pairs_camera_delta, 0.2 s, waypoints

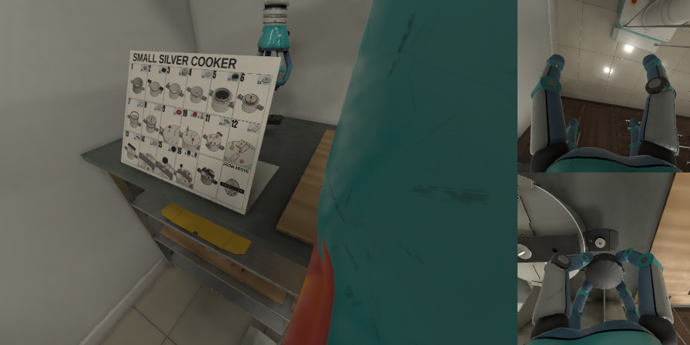R 40 -267 507, 0 79 61, 33 58 -75, 47, tips 0 -29 123, 31 0 123, 0 32 123, -30 0 123. L -344 255 -94, 0 79 61, 87 -31 40, 126, tips 0 73 123, 73 0 123, 0 -73 123, -73 0 123. Base. Head -60 38. Camera 292, 0 -79 -62

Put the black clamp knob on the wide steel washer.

R: position x=+0 y=+0 z=+0 rotation rx=+0.0 ry=+0.0 rz=+0.0 grip=-15 thumb thumb_x=+0 thumb_y=+14 thumb_z=-5 index index_x=-17 index_y=+1 index_z=-6 middle middle_x=+2 middle_y=-18 middle_z=-6 ring ring_x=+16 ring_y=+1 ring_z=-6 | L: position x=+0 y=+0 z=+0 | base forward=+51 left=+0 turn_left=-0.3 | head pan=+0.2 tilt=+0.0
